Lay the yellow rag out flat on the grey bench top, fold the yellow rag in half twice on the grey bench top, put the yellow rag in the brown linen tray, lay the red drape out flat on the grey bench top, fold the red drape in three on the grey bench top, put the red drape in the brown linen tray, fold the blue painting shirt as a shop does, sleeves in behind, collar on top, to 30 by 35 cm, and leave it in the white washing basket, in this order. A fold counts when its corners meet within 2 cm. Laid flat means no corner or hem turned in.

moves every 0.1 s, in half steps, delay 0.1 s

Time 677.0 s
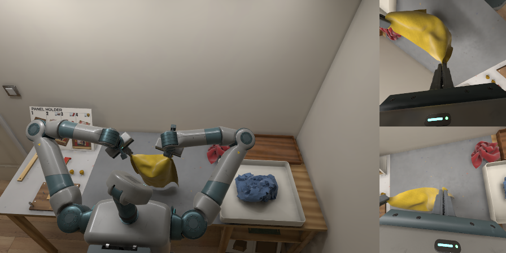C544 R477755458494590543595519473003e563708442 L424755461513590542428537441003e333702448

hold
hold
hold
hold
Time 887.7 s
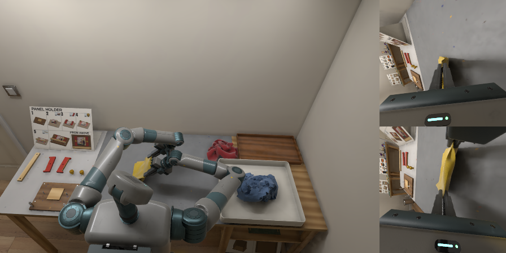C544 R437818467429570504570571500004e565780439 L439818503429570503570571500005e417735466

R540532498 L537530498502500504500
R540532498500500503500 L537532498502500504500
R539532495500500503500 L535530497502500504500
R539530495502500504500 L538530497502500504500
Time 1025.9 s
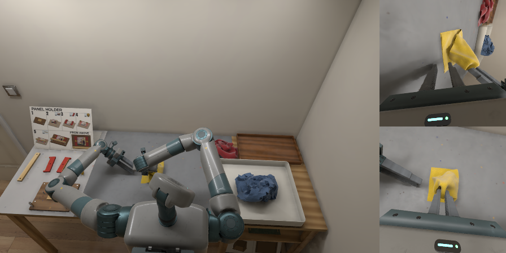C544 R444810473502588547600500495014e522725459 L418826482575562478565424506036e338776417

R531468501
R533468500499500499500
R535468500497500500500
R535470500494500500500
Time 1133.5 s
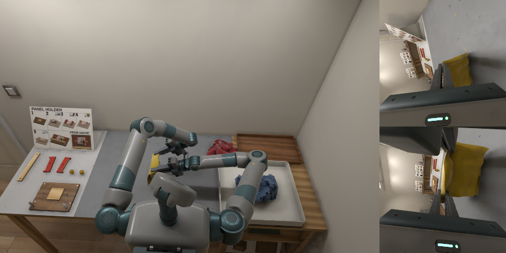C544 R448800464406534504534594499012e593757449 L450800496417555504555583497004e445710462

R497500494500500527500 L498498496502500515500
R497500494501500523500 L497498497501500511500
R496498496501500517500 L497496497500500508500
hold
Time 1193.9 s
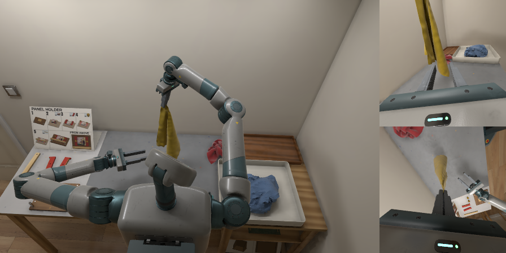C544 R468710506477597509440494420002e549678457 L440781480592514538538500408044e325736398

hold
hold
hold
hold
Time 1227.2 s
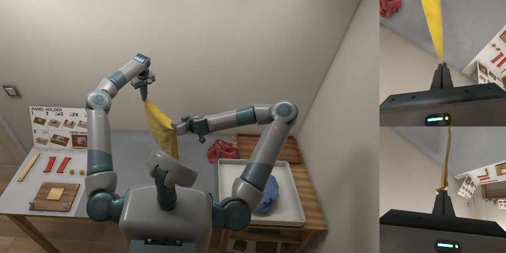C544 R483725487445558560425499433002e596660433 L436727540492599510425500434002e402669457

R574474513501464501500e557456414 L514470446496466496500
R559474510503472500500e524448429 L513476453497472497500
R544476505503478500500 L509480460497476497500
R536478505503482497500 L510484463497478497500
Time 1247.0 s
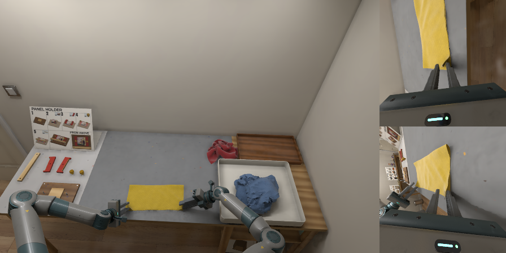C544 R494828424423563508561577482022e590768348 L415828422522573565504565424022e321747381

R542468492496500478500 L488468457479502502500e488446489
R532458497494498471500 L490460467472502504500
R523450499494498465500 L492456476468502506500
R513448501492498461500 L492452485465502506500e505408491
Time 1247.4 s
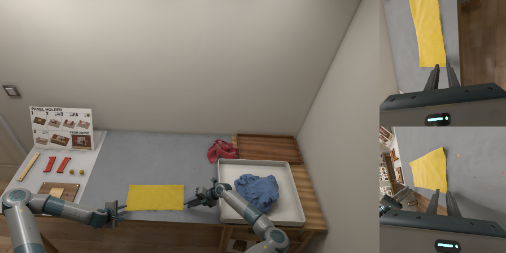C544 R500822424432573506571568480022e591760349 L413823416521582554502555416022e319737379

R507446504494498459500 L494450489465502506500
R504456504494498465500 L495456493472502504500
R504466504496498475500 L497466494479502502500
R503480500498500485500e484470521 L498480496
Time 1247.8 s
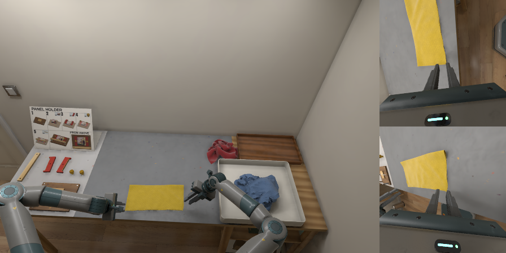C544 R501815424448585503583552479022e588751355 L412816415519590539500540408022e320725377

hold
R500494497500500497500 L500494497497500500500
hold
L499498499
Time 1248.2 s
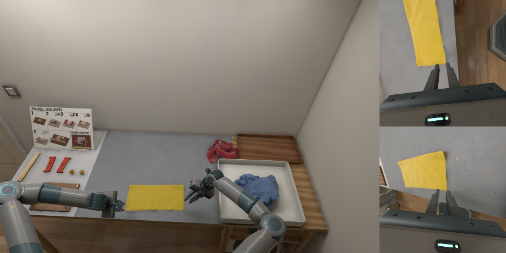C544 R501814424450587502585549479022e587749356 L412815415519591537499537407022e321723377

hold
R496498502500500497478 L500500503499498501478
R493500505500500492500 L503502508493494502500
R485502511499498483500 L508504521486488504500
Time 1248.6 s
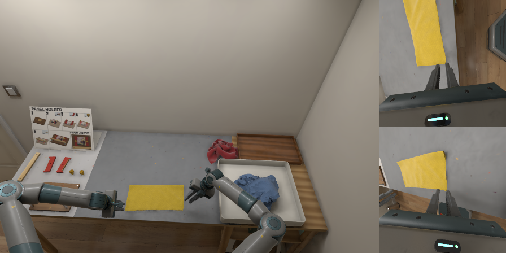C544 R501814425452587502585548479000e586748357 L412815415518592536500536407000e321723378

R475508515500498473500 L514506535479482505500
R467512521501496466500 L521508546475478507500
R462516524501496463500 L528514550472474507500
R460520526501496463500 L534516552472472507500
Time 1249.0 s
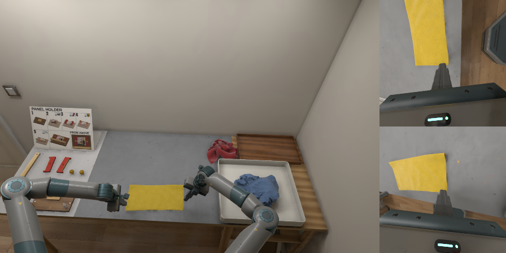C544 R496816428466594501592533480000e577744366 L415817422512596525510524403000e331722384

R457524529501496463500 L538520553472472507500
R456530533501494466500 L539524555475472507500e596516549
R452536535501494469500 L542530555476472508500
R452540535501492472500 L544536553479474508500
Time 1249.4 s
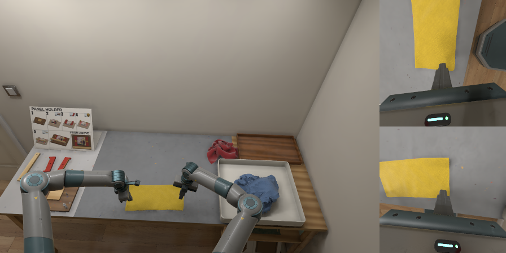C544 R489821434485599500597515483000e563742377 L421821431504599511525509404000e345724392

R452544535502492474500 L545542549480476507500
R459542530500494479500 L542540540485480505500
R469534523501496484500 L531532531492484503500
R481520512 L521520519496490502500
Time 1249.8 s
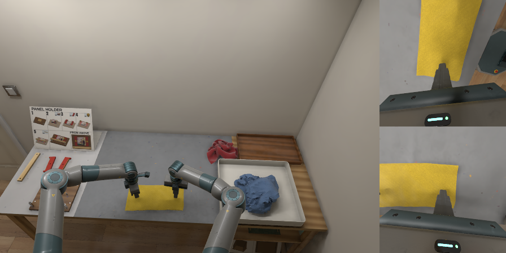C544 R482828439498600499599502486000e548743385 L428828439500600501536501407000e359730397

R490508505501498496500
L504502501
hold
hold
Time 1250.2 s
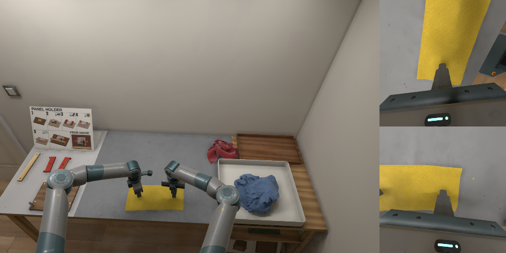C544 R481829440500600500599500487000e546744386 L429829440500600500538500408000e361731398

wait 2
R499502499 L499502499
R500506500 L499506499
R501514501501500499500 L500512500
R501518501 L501516501
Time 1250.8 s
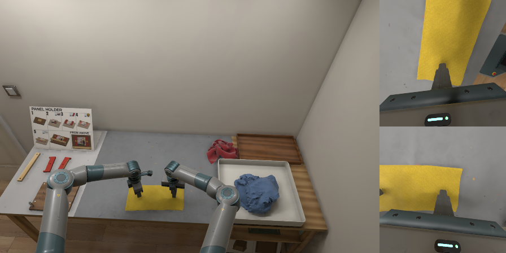C544 R481830440499600500599500487000e545744386 L429829440500600500538500408000e361732398

R500518500e492506503 L501516501
R499512499 L499512501
hold
R499500499
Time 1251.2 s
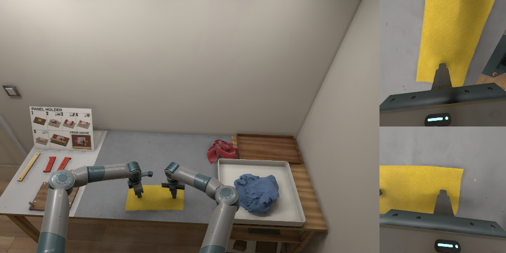C544 R481833441500600500599500487000e545745387 L429832440500600500538500408000e362734398

hold
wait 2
R500500497 L500500497
R500502497
L500502497
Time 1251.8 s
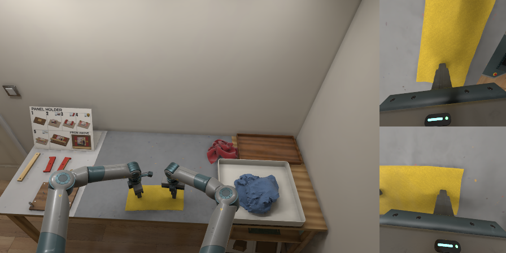C544 R481833441500600500599500487000e545745387 L429833441500600500538500408000e362734398

R499502499 L500502497
R499502499
hold
hold
L500500500
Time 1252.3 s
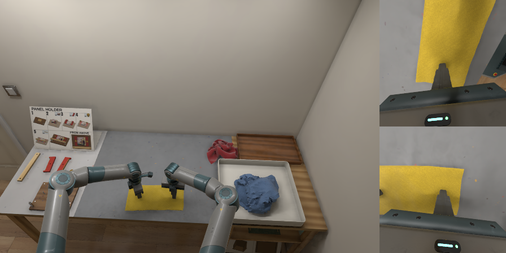C544 R481833441500600500599500487000e544745387 L429833441500600500538500408000e362734398

L500502500
hold
L500504497
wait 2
R500502497501504501500 L499504501500502500500
R500502494501508501500 L499502507500506500500
R498502487500516500500 L499502516500514500500
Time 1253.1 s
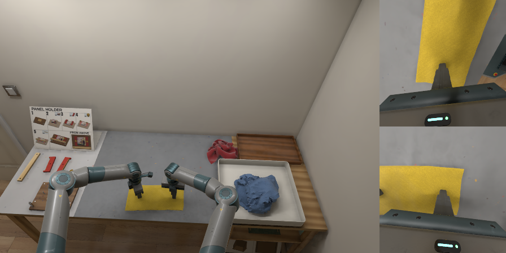C544 R481833441500600501599500486000e544745387 L429833441500600500538500407000e362734398

R498502482500524500500 L500502527500524500500
R495502476500532500500 L500502533500532500500
R494502473500536500500 L500502535500534500500
R492502473500536500500 L500502535500536500500
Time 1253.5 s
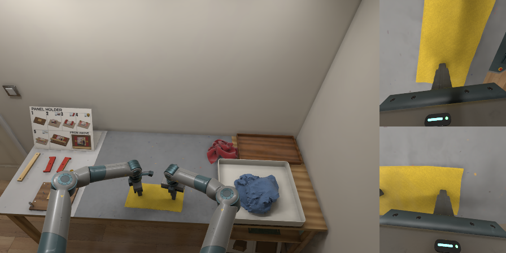C544 R481833438500600501596500471000e546745386 L429833446500600500523500403000e364737399

R492502473500536500500 L502502537500536500500
R489502474499536501500 L503502538500536500500
R487502472499538501500 L506502538501536501500
R485502472499538501500 L507502536501538501500
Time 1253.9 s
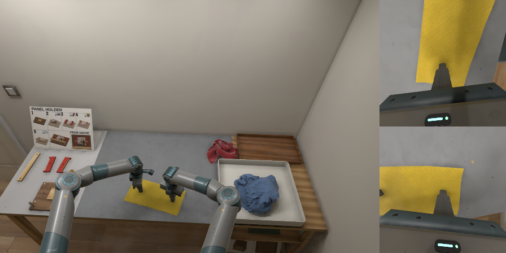C544 R479833435500600501589501455000e547745386 L430833451500600499506499400000e367739400

R482502473499538499500 L509502535503538500500
R480502471499538499500 L510502533501538499500
R477502471500536500500 L511502532500536500500
R477502471500536500500 L514502529500536500500
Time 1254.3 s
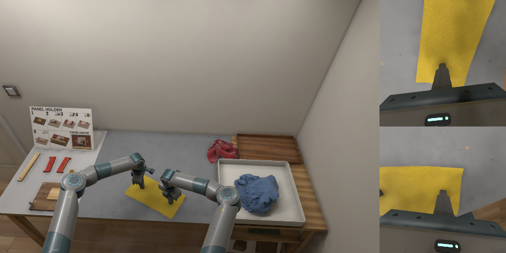C544 R476833430500600501576500435000e546744386 L432833458500600500482500402000e373742401

R476502470499536501500 L517502526501536501500
R475502471499538501500 L517502523501538501500
R473502470499538501500 L517502520501538501500
R470502470500538500500 L518502519500538500500
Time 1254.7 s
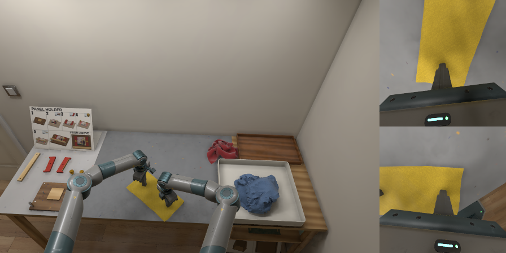C544 R472833426500600501561501421000e545744387 L434833462499600500463500407000e379744401

R470502470500538500500 L521502516501538499500
R467502470500536500500 L522502515501538499500
R467502470499536501500 L523502510500536500500
R467502470499536501500 L524502506500536500500
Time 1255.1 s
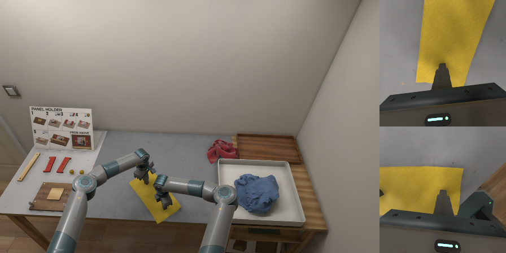C544 R467833422500600501544501410000e542745388 L438833465500600500444500417000e384746401

R467502470499538501500 L524502503500536500500
R466502472500538500500 L525502499500538500500
R463502472500538500500 L527502497500538500500
R463502472500536500500 L527502497500538500500
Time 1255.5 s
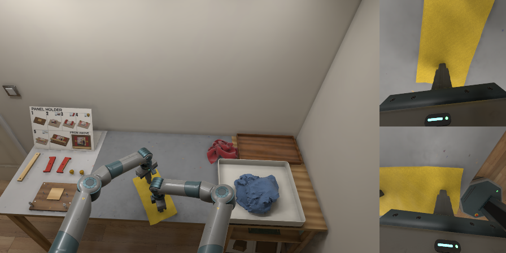C544 R463833418500600501527501404000e540745388 L441833466500600500430500428000e387747401

R462502474499536501500 L528502496500536500500
R462502474499536501500 L527502494500536500500
R461502475500538500500 L528502490501536499500
R461502478500538500500 L529502486501538499500
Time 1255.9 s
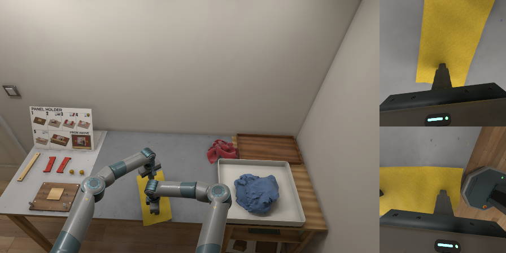C544 R456833414500600501504501400000e535745390 L446833465500600500416500446000e393748401

R461502478500538500500 L529502483500538500500
R464502481500532500500 L526502483500534500500
R472502483499526501500 L522502485500526500500
R481502488499516501500 L514502488500518500500
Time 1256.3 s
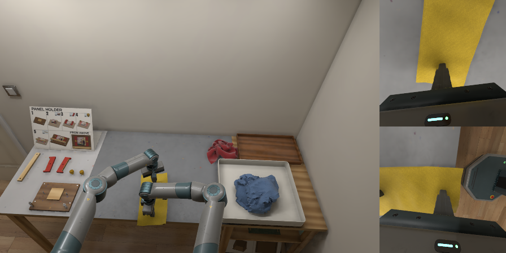C544 R451833411500600501487501401000e531746391 L450833464500600500408500461000e394748401

hold
R496502496500504500500
hold
L501502496
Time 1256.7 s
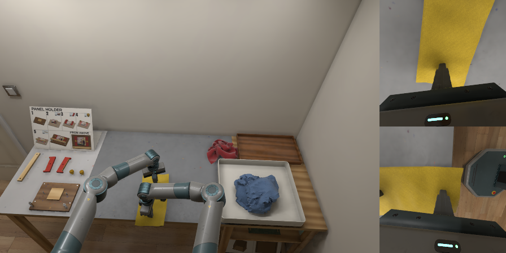C544 R449833411500600501482501402000e530746392 L451833463500600500406500467000e395748401

hold
R500500497 L501500496
R500494497 L498494496499498499500
R500486497500500503500 L497484494500496497500
R503472497500500506500 L494468495500494494500
R503460497500500508500 L496454496500492492500
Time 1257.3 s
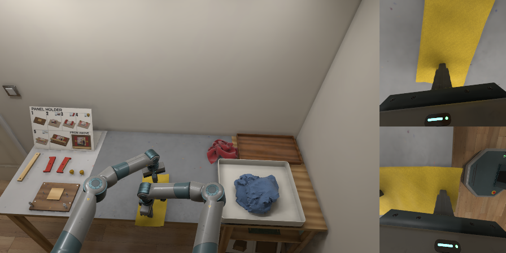C544 R449833411499600501482500402000e530746392 L451833463501600500406501465000e394748401

R503458497500500508500 L497454494500492492500
R501466496 L498466493498494493500
L498480496
R501490499499500501500 L497490497
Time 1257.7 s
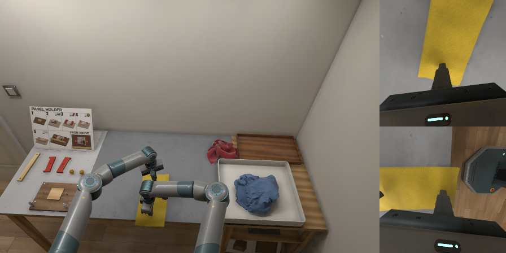C544 R450826410495600501482500402000e534743390 L451826462505600500408504462000e389744401

hold
hold
hold
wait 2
R504494498501498501540 L488490489503496497540
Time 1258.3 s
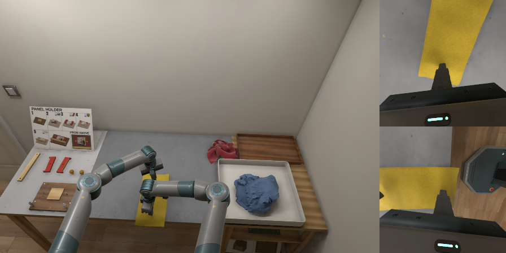C544 R450826410495600500482499402000e534743390 L451826462505600499408505461000e389744401

R510486498503498506540 L475478483504490493540
R520472496506496511534 L450462471506482484531
R528460493511492515500 L433448464509474478500
R534456493514490518500 L421442456509470473500
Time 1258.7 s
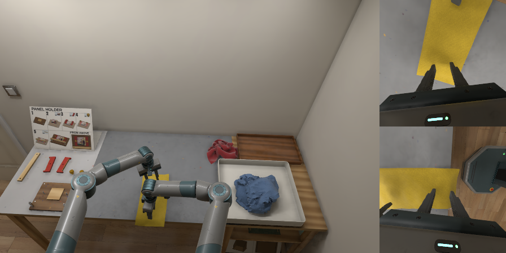C544 R452824410491600502483501401046e541742388 L446822460510599502411510456046e373740401

R536458493515490519500 L421444450508470470500
R539464492517490520500 L427450444508470470500
R541470491517488520500 L435458438508470467500
R541474491518488522500 L439464434508470467500e353496436
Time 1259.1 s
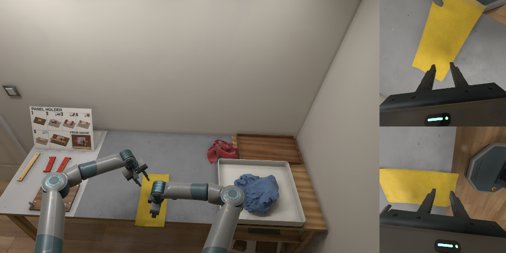C544 R458817409480597510488508401046e555741382 L433814452524596511422526443046e346736394

R539480490520488523500 L444468430508472467500
R541486491524488524500 L450476427510474466500
R540494488525488523500 L455486421508476464500
R542500487527486524500 L461496418510476463500
